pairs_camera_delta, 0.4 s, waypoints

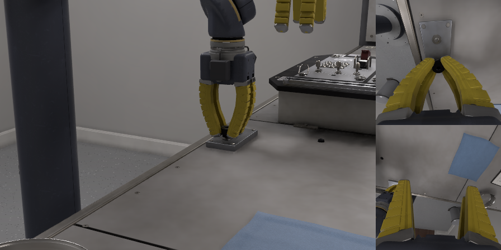R 152 -131 727, 0 96 27, -33 25 -91, 110. L 75 15 1042, 1 97 24, 91 9 -41, 11. Camera 1103, 0 -96 -27

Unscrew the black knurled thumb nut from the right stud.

R: position x=+0 y=+0 z=+0 | L: rotation rx=-0.1 ry=-12.6 rz=-2.8 grip=-9
